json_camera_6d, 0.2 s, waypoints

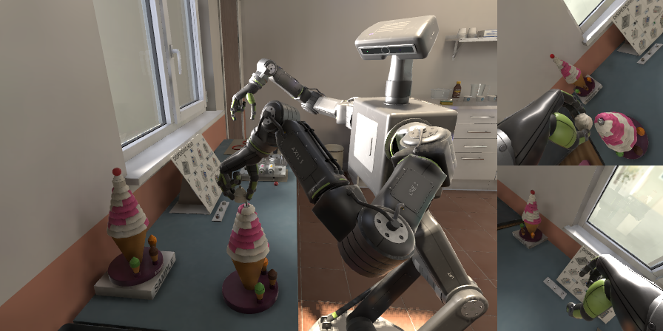R -22 -198 1200, 4 98 17, -100 5 -7, 38, tips 16 10 124, 15 83 125, 6 43 74, -10 40 66, -22 39 60. L -20 71 726, 4 94 35, 94 9 -34, 25, tips 15 -27 124, 24 -67 125, 6 -66 125, -10 -43 56, -22 -42 51. Base. Camera 648, -4 -94 -35
{"right": {"position": [-0.022, -0.198, 1.200], "rotation": [0.075, 0.171, -0.982, -0.996, 0.051, -0.067], "gripper": 0.038, "thumb": [0.016, 0.010, 0.124], "index": [0.015, 0.083, 0.125], "middle": [0.006, 0.043, 0.074], "ring": [-0.010, 0.040, 0.066], "little": [-0.022, 0.039, 0.060]}, "left": {"position": [-0.020, 0.071, 0.726], "rotation": [0.351, -0.339, 0.873, 0.936, 0.091, -0.341], "gripper": 0.025, "thumb": [0.015, -0.027, 0.124], "index": [0.024, -0.067, 0.125], "middle": [0.006, -0.066, 0.125], "ring": [-0.010, -0.043, 0.056], "little": [-0.022, -0.042, 0.051]}, "base": [0.000, 0.000, 0.000]}

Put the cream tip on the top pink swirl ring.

{"right": {"position": [-0.022, -0.198, 1.200], "rotation": [0.075, 0.171, -0.982, -0.996, 0.052, -0.067], "gripper": 0.038, "thumb": [0.016, 0.010, 0.124], "index": [0.015, 0.083, 0.125], "middle": [0.006, 0.044, 0.074], "ring": [-0.010, 0.040, 0.065], "little": [-0.021, 0.039, 0.059]}, "left": {"position": [-0.018, 0.072, 0.727], "rotation": [0.351, -0.340, 0.872, 0.936, 0.088, -0.342], "gripper": 0.010, "thumb": [0.016, -0.037, 0.122], "index": [0.023, -0.062, 0.124], "middle": [0.006, -0.060, 0.123], "ring": [-0.011, -0.042, 0.056], "little": [-0.022, -0.042, 0.051]}, "base": [0.000, 0.000, 0.001]}
